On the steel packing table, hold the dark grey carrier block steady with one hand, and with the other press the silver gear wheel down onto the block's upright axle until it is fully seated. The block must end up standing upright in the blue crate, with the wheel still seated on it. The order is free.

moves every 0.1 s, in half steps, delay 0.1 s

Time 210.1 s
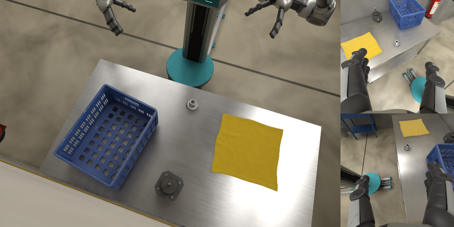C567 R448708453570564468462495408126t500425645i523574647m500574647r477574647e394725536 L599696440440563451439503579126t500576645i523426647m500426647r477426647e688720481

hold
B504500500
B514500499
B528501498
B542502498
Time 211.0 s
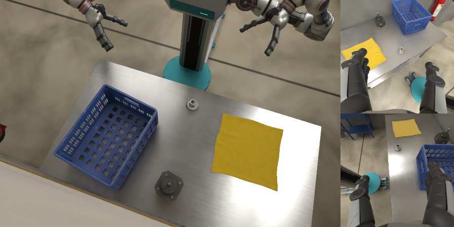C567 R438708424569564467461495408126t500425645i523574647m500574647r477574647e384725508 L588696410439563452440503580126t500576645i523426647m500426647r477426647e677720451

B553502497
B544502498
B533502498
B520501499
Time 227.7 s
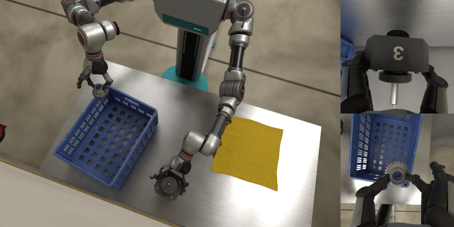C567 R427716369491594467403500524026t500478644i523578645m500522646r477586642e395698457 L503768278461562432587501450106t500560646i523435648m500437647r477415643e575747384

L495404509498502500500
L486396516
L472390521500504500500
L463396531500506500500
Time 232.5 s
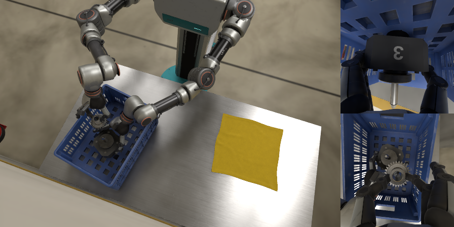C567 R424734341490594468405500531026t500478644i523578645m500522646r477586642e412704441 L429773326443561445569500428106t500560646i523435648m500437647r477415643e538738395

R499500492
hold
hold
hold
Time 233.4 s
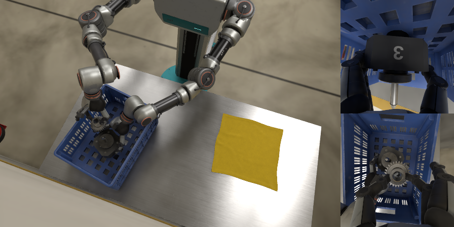C567 R423735339489594467405500531026t500478644i523578645m500522646r477586642e415704439 L429773326443561445569500428106t500560646i523435648m500437647r477415643e538738395

hold
R509502475
R516508452
R520512447
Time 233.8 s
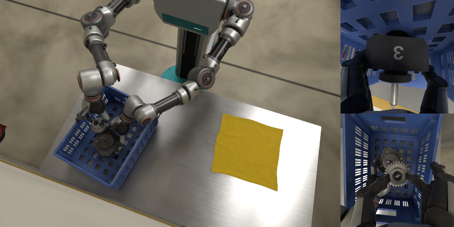C567 R424736335490594467405501531026t500478644i523578645m500522646r477586642e418704438 L429773326443561445569500428106t500560646i523435648m500437647r477415643e538738395

R517512456
R512512468
R509512479
R507514489
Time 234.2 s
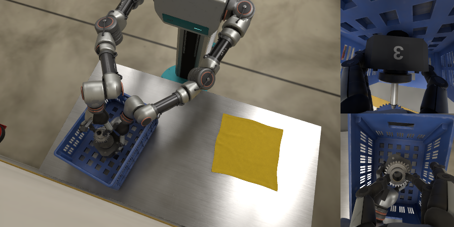C567 R428739326490594467405501531026t500478644i523578645m500522646r477586642e436703429 L429773326443561445569500428106t500560646i523435648m500437647r477415643e538738395

R504516498
R498518500
R498520500
R502524500
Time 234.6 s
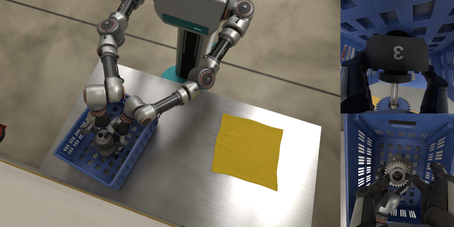C567 R428743326489594467405500531026t500478644i523578645m500522646r477586642e436705429 L429773326443561445569500428106t500560646i523435648m500437647r477415643e538738395

R502530502 Lt500462499i500513503m500542500
R500530502
R498530502
R500526500e494508501
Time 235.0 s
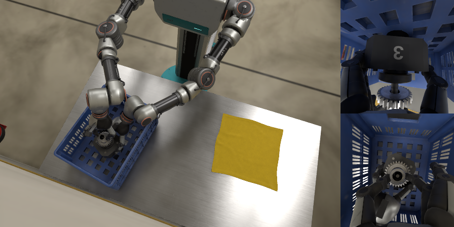C567 R428751326489594467405500531026t500478644i523578645m500522646r477586642e433710430 L429773326443561445569500428106t500560646i523435648m500437647r477415643e538738395

R502522500
R502516502
R500514502
R500510500
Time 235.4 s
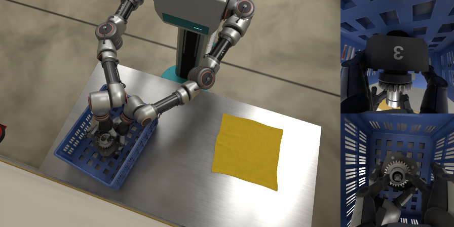C567 R428755326489594467405500531026t500478644i523578645m500522646r477586642e432711430 L429773326443561445569500428106t500560646i523435648m500437647r477415643e538737395

R500510500
R498510500
R498510500
hold
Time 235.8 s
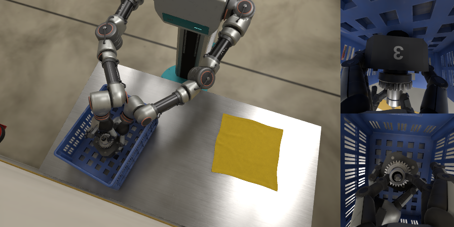C567 R428756326489594467405500531026t500478644i523578645m500522646r477586642e432712430 L429773326443561445569500428106t500560646i523435648m500437647r477415643e537737395

hold
R498506498t500517494m500473489r500501499 L500500498t500481502i500506502m500522503r500498499
R498498498t500500501m500499500r500501500 L500496500t500501500i500500501m500500501r500499500
Rt500499500m500501500 Li500499500m500499500
Rt500499499m500501500r500501499 Lt500501500m500499500
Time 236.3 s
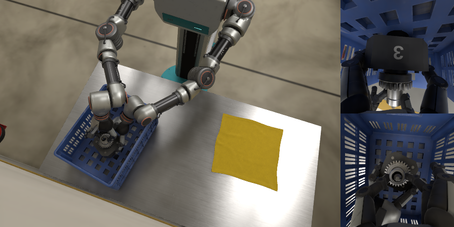C567 R428755326489594467405500531030t500476645i523578645m500523646r477586642e432712430 L429773326443561446569500428110t500562646i523432648m500435647r477415643e538737395

R500500500t500499499m500501500 Lt500501500i500499500m500499500r500501500
Rt500498500i500502499m500502500 Lt500503500i500498500m500497500r500500501
Rt500491500i500511494m500508500r500507495 Lt500511500i500496500m500492500r500491494
Rt500490500i500517491m500508500r500512492 Lt500512500i500495500r500489492
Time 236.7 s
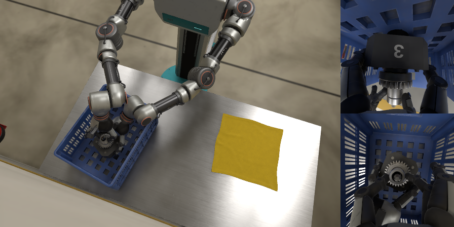C567 R428755326489594467405500531034t500474644i523579644m500525646r477586641e432712430 L429772326443561446569500428115t500565646i523430647m500432647r477414642e538737395

Rt500493500i500516490r500512491 Lt500508499i500496499r500490492
Ri500512491r500509493 Lt500503499i500498499r500492494
Ri500505496r500506495 Li500499499r500494496
Ri500508493 Li500501500r500489491
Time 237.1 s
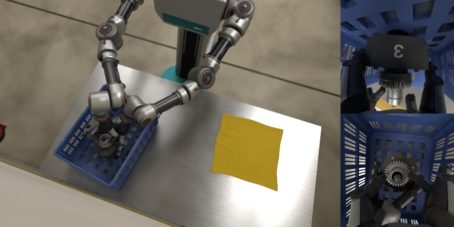C567 R428755326489594467405500531048t500466644i523595635m500532646r477599632e432712430 L429772326443562446569500428126t500575646i523425647m500426647r477407637e538737395

Rt500500501r500502498 Li500501500r500493494
Ri500504496 Lr500495495
Ri500504497r500501499 L500502498r500498498
Ri500504496 L500504496
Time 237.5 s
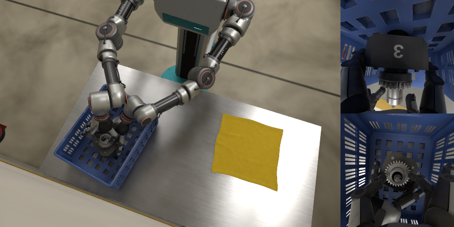C567 R428755326489594467405500531049t500466645i523600632m500533646r477602630e432712430 L429772325443562446569500428126t500575645i523426646m500426647r477399630e537737395

Ri500503497 L500502498
Ri500501499
hold
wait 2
Re500488500
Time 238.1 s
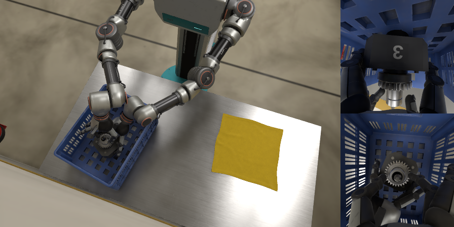C567 R428755326489594467405500531049t500466645i523603629m500533646r477603629e432712430 L429773325443562446569500428126t500575645i523426646m500426647r477398629e537737395

Re500480500
R500494500e498476502
R500476502e498466500
R497450504
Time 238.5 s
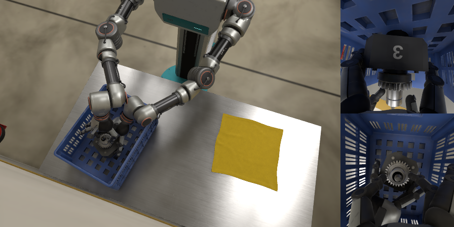C567 R428755326489594467405500531049t500466645i523603629m500533646r477603629e432709430 L429773325443562446569500428126t500575645i523426646m500426647r477398629e537738395

R495428505 L500494500i500501501
R491418507 L500490500
R489422507 L500466500
R487428510 L500442500
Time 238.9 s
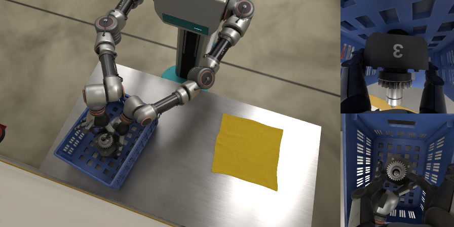C567 R427741327489594467405500531049t500466645i523603629m500533646r477603629e433701431 L429772325443562446569500428126t500575645i523425646m500426647r477398629e537737395

R480420515 L500424498
R474414517 L500416500
R472424518 L500422500
R474438517e566456492 L500432498
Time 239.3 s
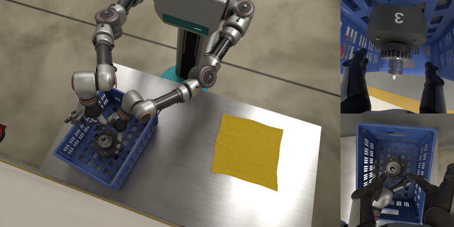C567 R422721330490594467405501531049t500466645i523603629m500533646r477603629e438690431 L429754325443561446569500428126t500575645i523426647m500426647r477398629e538728392

R470444520e535458504 L502436496
R459436529e480462519 L503428496
R439438542e452466522 L502418498
R431456543e437478526 L502422500
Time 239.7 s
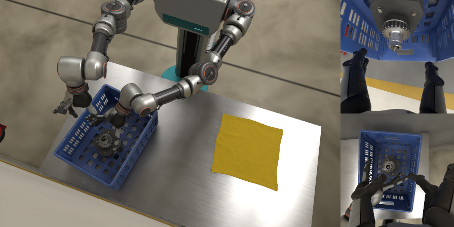C567 R414708335489594467405500531049t500466645i523603629m500533646r477603629e438681434 L430739324443561446569500428126t500575645i523426647m500426647r477398629e537719392

R436476538e425490529 L508436497
R464490520e448498520 L507464495
R491498505e481498506
hold
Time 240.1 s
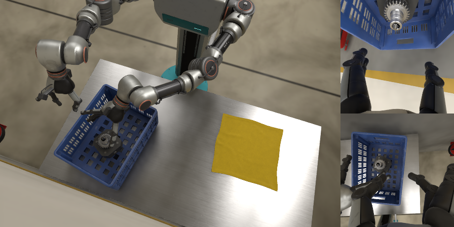C567 R403703342489594467405500531049t500466645i523603629m500533646r477603629e428680439 L431727324443562446569500428126t500575645i523426647m500426647r477398629e537714391

hold
L500500502
hold
hold
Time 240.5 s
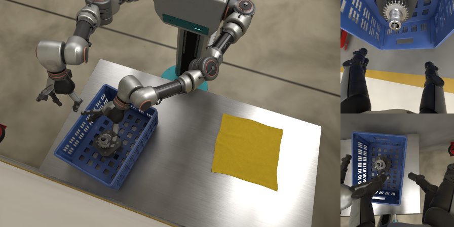C567 R403703342489594467405500531049t500466645i523603629m500533646r477603629e428680439 L431727324443562446569500428126t500575645i523426647m500426647r477398629e537714391

hold
hold
R500500500
hold
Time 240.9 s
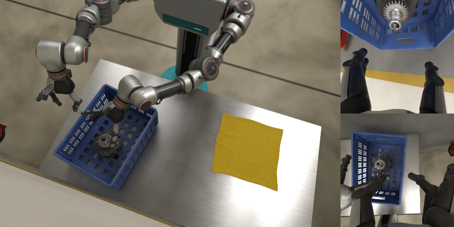C567 R403703342489594467405500531049t500466645i523603629m500533646r477603629e427680439 L431728324443562446569500428126t500575645i523426647m500426647r477398629e537714391

hold
hold
hold
hold
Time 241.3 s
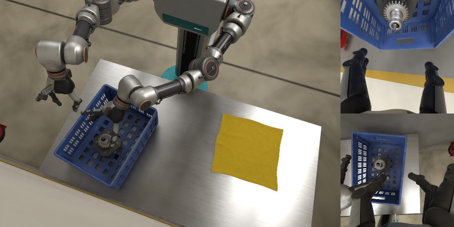C567 R403703342489594467405500531049t500466645i523603629m500533646r477603629e427680439 L431728324443562446569500428126t500575645i523426647m500426647r477398629e537714391

hold
hold
hold
hold
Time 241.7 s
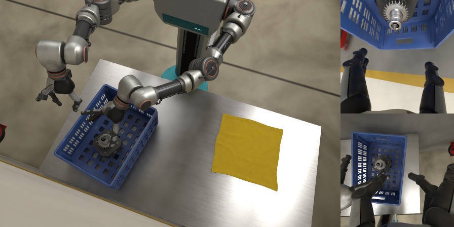C567 R403703342489594467405500531049t500466645i523603629m500533646r477603629e427680439 L431728324443562446569500428126t500575645i523426647m500426647r477398629e537714391

done
